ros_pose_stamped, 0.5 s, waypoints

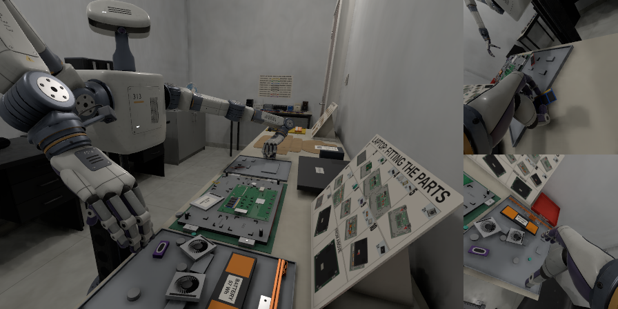R 414 -428 150, 0 0 -100, 100 0 0, 96, tips 15 -12 123, 21 106 124, 4 106 125, -13 107 122, -28 104 102. L 494 508 -4, 0 -25 -97, 50 84 -22, 14, tips 17 -25 107, 17 -65 108, 6 -44 67, -10 -41 60, -21 -40 54. Base. Camera 693 -665 380, -32 90 -30, 94 34 3
right_pose: {position: {x: 0.4136, y: -0.4277, z: 0.1502}, orientation: {x: -0.707, y: -0.707, z: 0.001, w: 0.001}}
right_gripper: {position: 0.0960}
right_thumb: {thumb_x: 0.0149, thumb_y: -0.0119, thumb_z: 0.1231}
right_index: {index_x: 0.0211, index_y: 0.1056, index_z: 0.1242}
right_middle: {middle_x: 0.0039, middle_y: 0.1062, middle_z: 0.1253}
right_ring: {ring_x: -0.0126, ring_y: 0.1067, ring_z: 0.1216}
right_little: {little_x: -0.0281, little_y: 0.1044, little_z: 0.1022}
left_pose: {position: {x: 0.4937, y: 0.5076, z: -0.0044}, orientation: {x: 0.256, y: 0.959, z: -0.122, w: 0.033}}
left_gripper: {position: 0.0144}
left_thumb: {thumb_x: 0.0172, thumb_y: -0.0249, thumb_z: 0.1072}
left_index: {index_x: 0.0174, index_y: -0.0647, index_z: 0.1083}
left_middle: {middle_x: 0.0064, middle_y: -0.0439, middle_z: 0.0666}
left_ring: {ring_x: -0.0097, ring_y: -0.0411, ring_z: 0.0595}
left_little: {little_x: -0.0213, little_y: -0.0403, little_z: 0.0539}
base: {forward: 0.0000, left: 0.0000, turn_left: 0.000}

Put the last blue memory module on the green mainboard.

right_pose: {position: {x: 0.4135, y: -0.4277, z: 0.1503}, orientation: {x: -0.707, y: -0.707, z: 0.001, w: 0.001}}
left_pose: {position: {x: 0.4869, y: 0.4874, z: 0.0248}, orientation: {x: 0.211, y: 0.969, z: -0.123, w: 0.037}}
left_gripper: {position: 0.0000}
left_thumb: {thumb_x: 0.0172, thumb_y: -0.0269, thumb_z: 0.1052}
left_index: {index_x: 0.0184, index_y: -0.0599, index_z: 0.1064}
left_middle: {middle_x: 0.0064, middle_y: -0.0439, middle_z: 0.0656}
left_ring: {ring_x: -0.0098, ring_y: -0.0412, ring_z: 0.0593}
left_little: {little_x: -0.0213, little_y: -0.0413, little_z: 0.0527}
